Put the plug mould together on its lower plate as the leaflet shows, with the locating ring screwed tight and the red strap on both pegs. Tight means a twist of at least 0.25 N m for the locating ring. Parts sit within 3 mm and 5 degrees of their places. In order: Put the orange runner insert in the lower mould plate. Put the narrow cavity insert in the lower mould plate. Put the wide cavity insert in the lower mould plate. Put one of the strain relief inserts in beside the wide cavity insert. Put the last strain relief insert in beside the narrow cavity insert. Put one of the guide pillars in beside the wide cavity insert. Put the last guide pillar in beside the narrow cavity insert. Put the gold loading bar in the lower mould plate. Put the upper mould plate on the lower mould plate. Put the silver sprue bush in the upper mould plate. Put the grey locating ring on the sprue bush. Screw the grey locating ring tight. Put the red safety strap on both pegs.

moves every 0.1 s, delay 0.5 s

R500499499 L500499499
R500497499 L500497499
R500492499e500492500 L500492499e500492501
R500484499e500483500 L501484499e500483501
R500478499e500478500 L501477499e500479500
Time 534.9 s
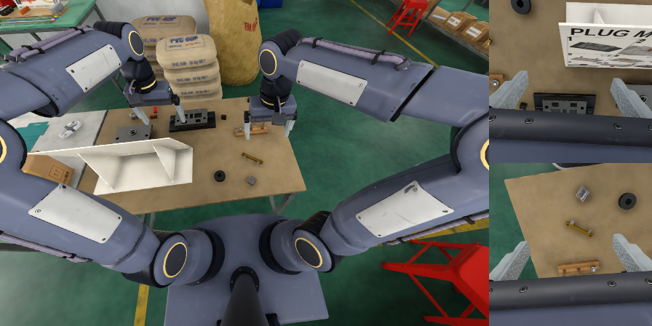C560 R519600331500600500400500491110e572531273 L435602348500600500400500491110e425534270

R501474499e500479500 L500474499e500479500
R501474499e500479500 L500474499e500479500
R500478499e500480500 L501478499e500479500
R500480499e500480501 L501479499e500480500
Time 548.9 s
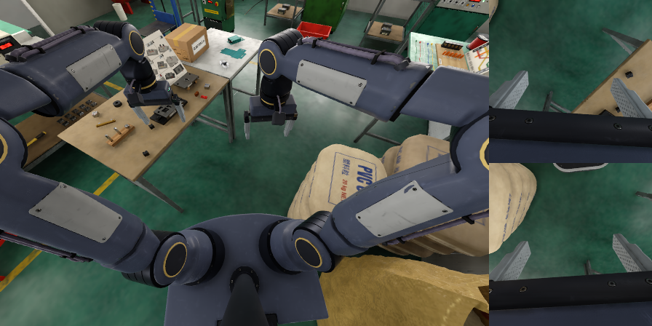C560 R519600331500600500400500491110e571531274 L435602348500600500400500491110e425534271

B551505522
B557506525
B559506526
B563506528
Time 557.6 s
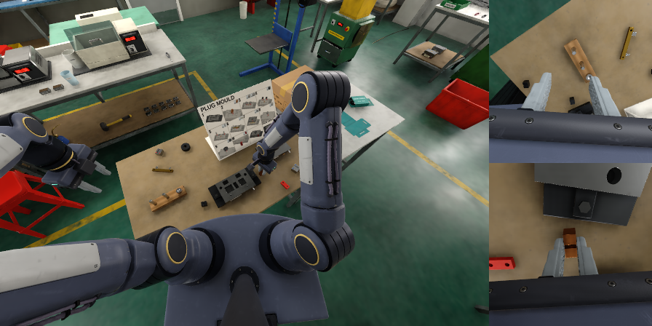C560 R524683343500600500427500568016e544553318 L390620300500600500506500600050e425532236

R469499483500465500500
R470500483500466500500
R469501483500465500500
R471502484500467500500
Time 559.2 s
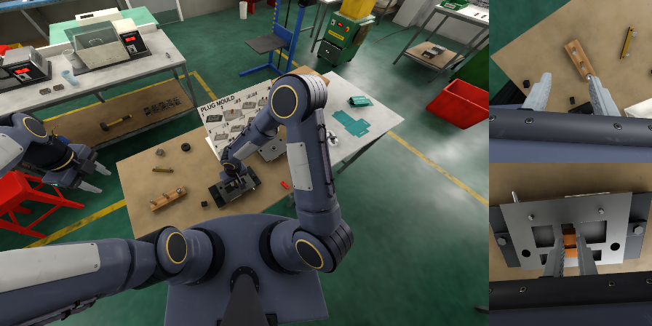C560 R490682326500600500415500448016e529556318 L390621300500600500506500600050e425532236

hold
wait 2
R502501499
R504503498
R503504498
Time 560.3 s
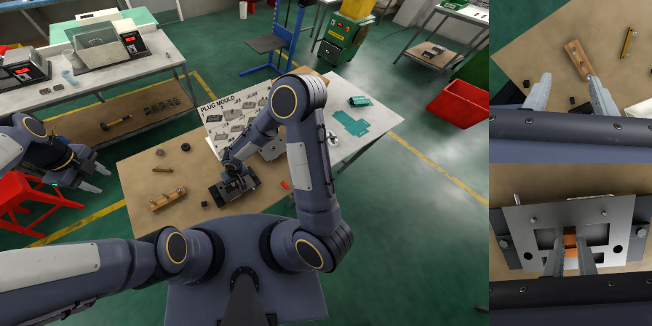C560 R491684326500600500415500448016e529556318 L390621300500600500506500600050e425532236

R501504499
hold
hold
R501503499500500500534
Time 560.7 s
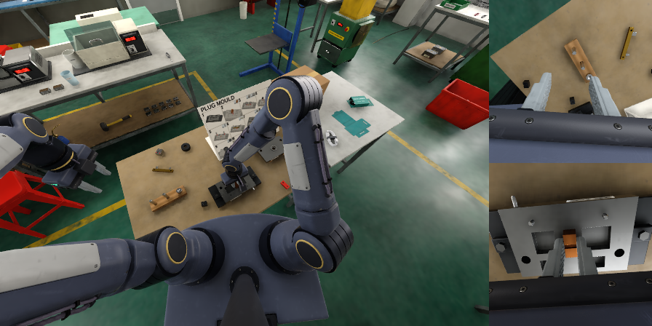C560 R491686325500600500415500448016e527558319 L390621300500600500506500600050e425532236

hold
hold
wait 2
R499500498500499501500
hold
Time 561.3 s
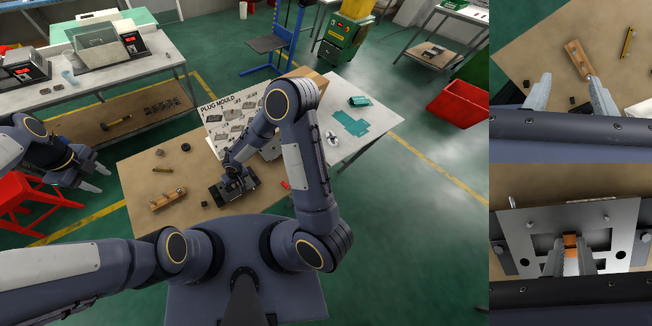C560 R491687326500600500415500448016e526558319 L390621300500600500506500600050e425532236

hold
R503491500500501500500 L501503505
R505478499 L499510516500501500500
R514469499500505500500 L497519529500502500500
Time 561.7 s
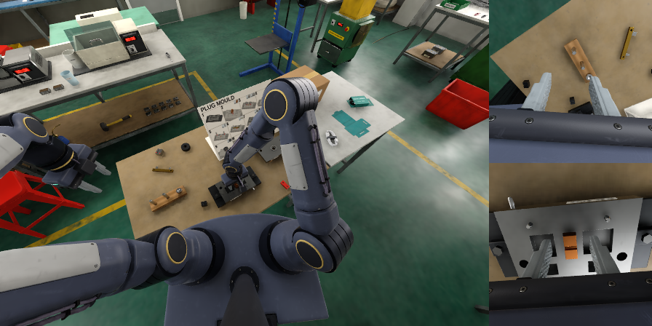C560 R491688325500600500415500447050e526559319 L390621300500600500506500600050e425532236

R529466499500511500500 L496526538500502501500
R541467498500515500500 L496528543500502501500
R547469497500517500500 L496528543500503500500
R546471498500517500500 L496528541501503500500
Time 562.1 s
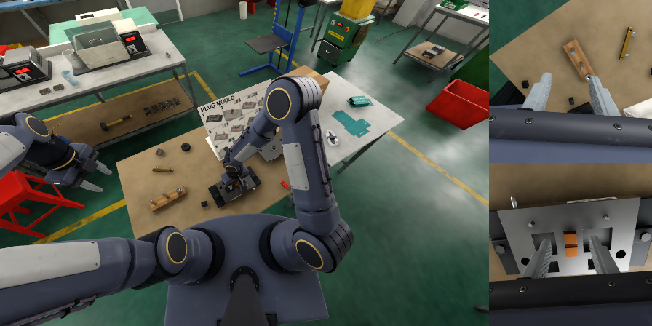C560 R493681325500600500414500449050e529556318 L389624305500600500507500600050e423532240

R546470499500517500500 L496528541
R546469498499517500500 L496528542501502500500
R545470497499517500500 L495529543501503500500
R545471497500517499500 L495529543501503501500
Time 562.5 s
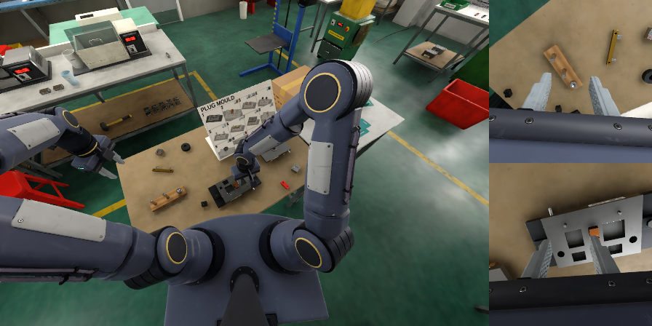C560 R508669325500600500406500467050e547544308 L387635321500600499510501599050e417535262

R546472498500517499500 L495528543501502501500
R548471499500518500500 L495528544501502500500
R547471500499517500500 L494527543500502500500
R546470500499517499500 L494529542500502501500
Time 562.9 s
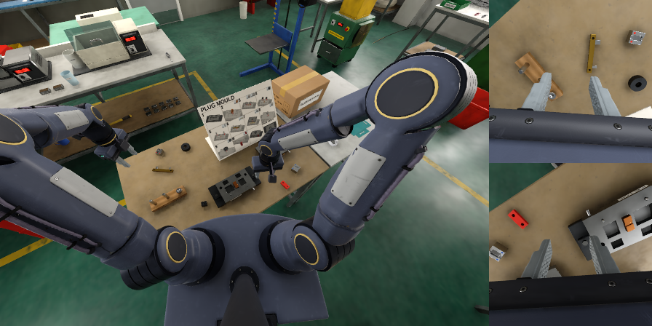C560 R528655324499600500400499493050e566536292 L384648340501600499514500599050e412544283

R545472499500517499500 L496530540501502501500
R545473498500517499500 L497532536501502500500
R547473498500517499500 L498535530501502500500
R547474498500516500500 L498534520
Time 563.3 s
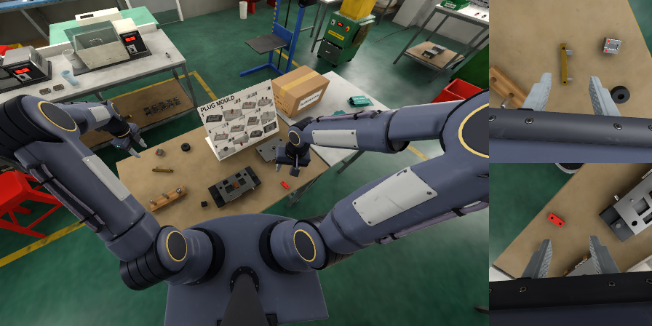C560 R548643324499600500402499519050e577533272 L382661360500600499517501598050e409559300

R549474497500515500500 L499532509
R549479495500512499500 L500521501
R552484493500509499500 L500510499
R547491492499505499500
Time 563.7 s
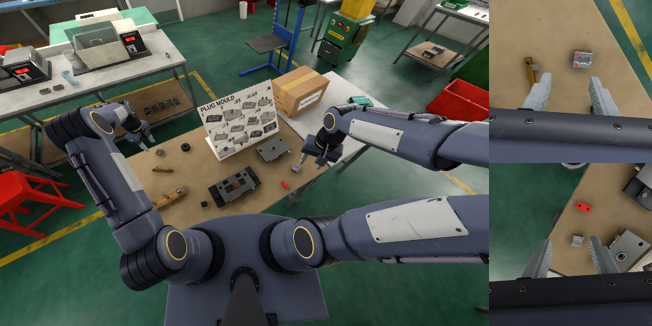C560 R568631324500600500410499544050e580532256 L380676375500600499520501598050e408578313

R537496493
R524499494500501500500
R510500497
hold
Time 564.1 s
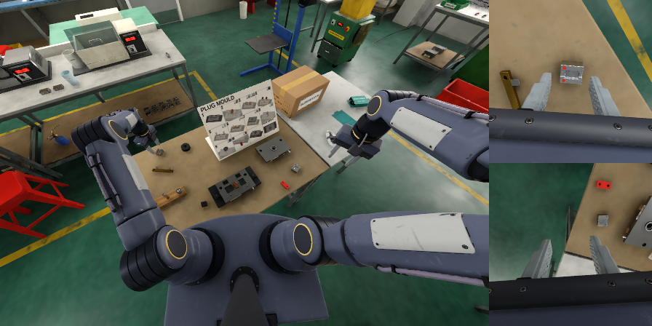C560 R592621321499600500421499561050e579533250 L380686378500600500520500598050e407586317

R500500499
hold
hold
hold
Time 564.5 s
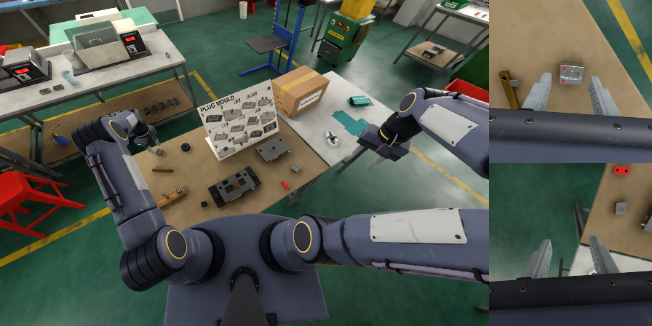C560 R601620320499600500421499562050e578532251 L380686378500600500520500598050e407586317

hold
R499500499
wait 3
L500508500
L500516500e502513506
L500517500
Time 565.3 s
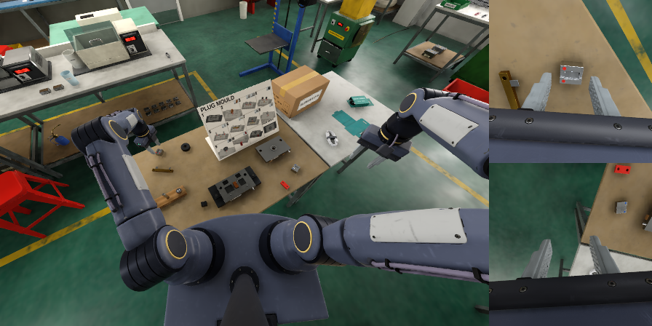C560 R601621320499600500421500562050e578532250 L380686378500600500520500598050e407586317

L500514501
L500508500
hold
hold
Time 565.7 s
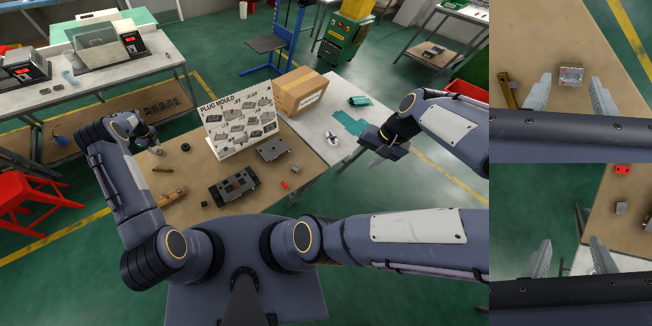C560 R601621320499600500421499562050e578532251 L380689378500600500520500598050e407589318

hold
hold
L500499499500500500475
hold
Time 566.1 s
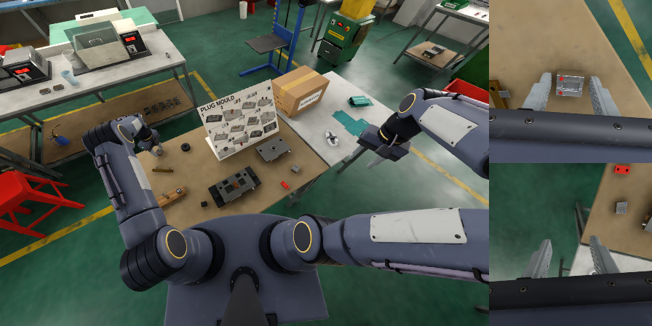C560 R601621320499600500421499562050e578532250 L379694378500600500520500598050e407592319

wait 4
L500491500
L499476500
L502460499501499500500
L508452495500498500500
